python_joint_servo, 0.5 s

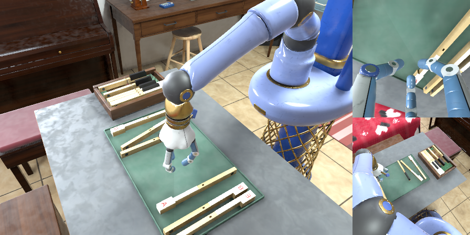R joints -29 54 -31 72 28 60 -96, 630 112 98, 2 -1 -100, -1 100 -1, 30, tips 0 -23 146, 20 11 146, -20 11 147. Torso joints 543. Base. Camera 878 526 675, -39 -65 -65, -86 52 0
arm.servo_j([-0.505, 0.944, -0.546, 1.254, 0.490, 1.051, -1.671])
arm.gripper.move(0.030)
arm.move_thumb(0.000, -0.023, 0.146)
arm.move_index(0.020, 0.011, 0.146)
arm.move_middle(-0.020, 0.011, 0.147)
torso.move(0.543)
base.move(0.000, 0.000, 0.000)

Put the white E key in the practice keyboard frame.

arm.servo_j([-0.610, 1.158, -0.531, 0.875, 0.521, 1.206, -1.395])
arm.gripper.move(0.031)
arm.move_thumb(0.000, -0.024, 0.146)
arm.move_index(0.019, 0.011, 0.146)
